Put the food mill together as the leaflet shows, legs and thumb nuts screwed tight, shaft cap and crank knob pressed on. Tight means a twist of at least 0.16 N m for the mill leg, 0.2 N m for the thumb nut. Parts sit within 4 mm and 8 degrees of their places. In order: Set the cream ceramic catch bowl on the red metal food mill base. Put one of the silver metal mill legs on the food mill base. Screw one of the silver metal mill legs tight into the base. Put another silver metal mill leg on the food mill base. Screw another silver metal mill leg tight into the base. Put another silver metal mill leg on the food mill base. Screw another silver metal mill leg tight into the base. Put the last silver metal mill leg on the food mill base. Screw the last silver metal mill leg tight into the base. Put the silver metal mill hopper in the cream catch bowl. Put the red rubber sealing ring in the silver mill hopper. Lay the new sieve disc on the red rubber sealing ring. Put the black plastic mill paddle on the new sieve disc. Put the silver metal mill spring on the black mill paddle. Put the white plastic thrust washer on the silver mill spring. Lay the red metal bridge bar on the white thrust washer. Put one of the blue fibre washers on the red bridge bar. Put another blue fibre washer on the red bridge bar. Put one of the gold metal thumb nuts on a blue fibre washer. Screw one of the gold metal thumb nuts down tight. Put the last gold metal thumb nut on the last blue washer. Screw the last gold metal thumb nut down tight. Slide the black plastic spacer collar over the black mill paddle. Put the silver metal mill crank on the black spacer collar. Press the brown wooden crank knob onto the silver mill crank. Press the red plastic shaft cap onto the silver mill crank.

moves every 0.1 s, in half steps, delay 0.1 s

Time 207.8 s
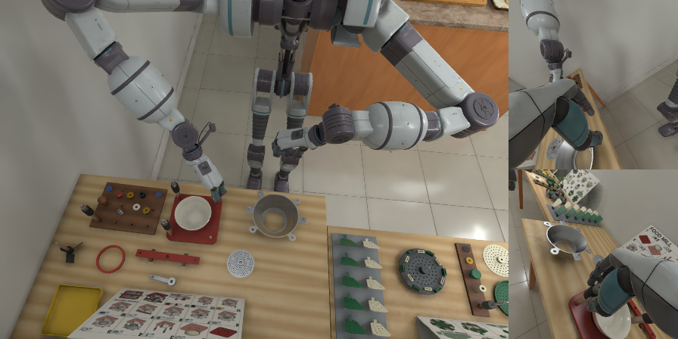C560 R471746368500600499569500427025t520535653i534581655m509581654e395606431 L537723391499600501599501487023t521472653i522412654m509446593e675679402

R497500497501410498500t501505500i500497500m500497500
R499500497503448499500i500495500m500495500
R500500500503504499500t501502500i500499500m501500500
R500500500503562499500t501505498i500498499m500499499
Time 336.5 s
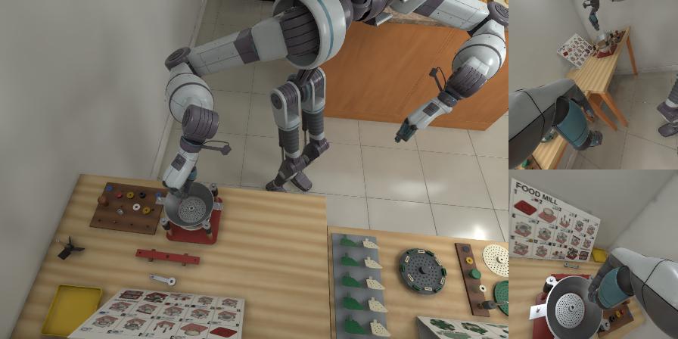C560 R452720353497600496434495425000t520551652i526565654m509556579e441706479 L649723415498600500579501562023t521472653i522412654m509446593e738679521

R441510479t502505498i500495497m500499503
R411514470t502494500i499506500m500500507e493488497
R395516466t501487501i498513501m500497510e490484494
R387518465t501487501i498513501m500499510e490488492
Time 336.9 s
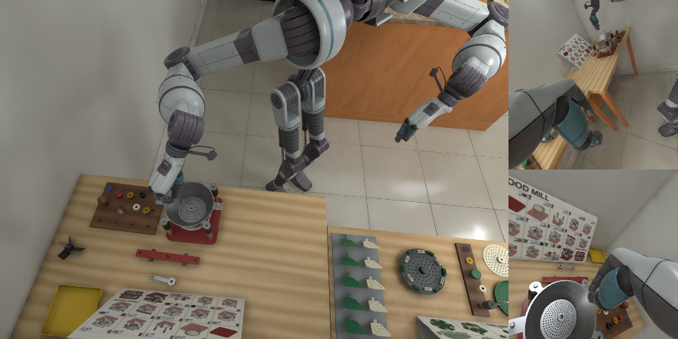C560 R437723348497600497434496425000t521546652i524570654m509555585e439704478 L649724415498600500579501562023t521472653i522412654m509446593e738679521

R385516464t500491501m500500507e491490486
R386518467m500500503
R385518466m500501502
R385518466
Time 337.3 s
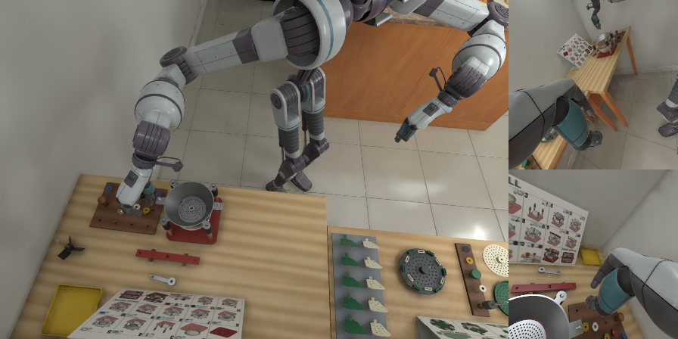C560 R415727341498600497434496425008t521537653i523579655m509554592e437702474 L649723415498600500579501562023t521472653i522412654m509446593e738679521

R385518466
R386518467497502503500e486484464
R385518466
R385518466
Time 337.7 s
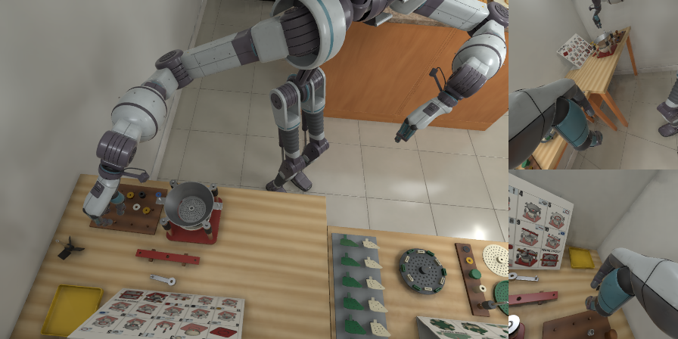C560 R392730335497600497434496425009t521537653i523579655m509555593e434698466 L649723415498600500579501562023t521472653i522412654m509446593e738678521

R385518466
R385516466
R386518467
R386518468
